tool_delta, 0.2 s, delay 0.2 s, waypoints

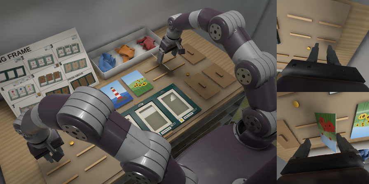R 132 748 836, -10 99 13, -81 0 -58, 86. L -311 737 309, 1 100 -1, -81 1 -58, 30. Base. Camera 849, -1 78 63, 100 2 0

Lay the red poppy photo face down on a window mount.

R500500500500500500448 L500500500500500500500 B500500500
